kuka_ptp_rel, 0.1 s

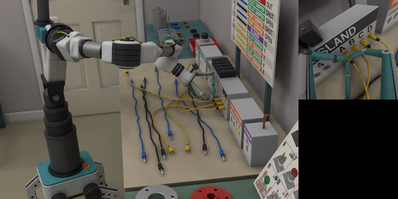R joints 120 70 -125 113 -146 74 58, 637 -503 40, 61 -54 -58, -76 -19 -62, 8, tips 0 -6 164, 12 5 167, -13 5 167. Torso joints 252. Base. Camera -250 -1905 877, 33 83 -45, 91 -40 -6

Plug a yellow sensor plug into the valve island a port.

PTP_REL {A1 -0.12, A2 0.17, A3 0.03, A4 0.23, A5 -0.78, A6 -0.07, A7 0.36}
GRIP(0.0)
SET_thumb({thumb_x 0.0, thumb_y 4.6, thumb_z -2.9})
SET_index({index_x -5.1, index_y -2.9, index_z -4.6})
SET_middle({middle_x 5.0, middle_y -2.8, middle_z -4.2})
